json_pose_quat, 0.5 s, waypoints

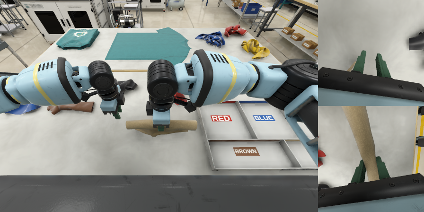R 390 -7 961, 0 0 -100, -100 1 0, 27. L 473 180 907, 0 0 -100, 100 1 0, 26. Base. Head 0 52. Camera 161 0 1361, 62 0 -79, 0 -100 0
{"right": {"position": [0.390, -0.007, 0.961], "rotation": [0.000, -0.705, 0.710, -0.002], "gripper": 0.027}, "left": {"position": [0.473, 0.180, 0.907], "rotation": [0.000, 0.704, 0.710, 0.001], "gripper": 0.026}, "base": [0.000, 0.000, 0.000], "head": [0.000, 0.908]}

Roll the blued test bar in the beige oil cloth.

{"right": {"position": [0.399, -0.007, 0.940], "rotation": [0.001, -0.704, 0.710, -0.002], "gripper": 0.018}, "head": [-0.001, 0.907]}
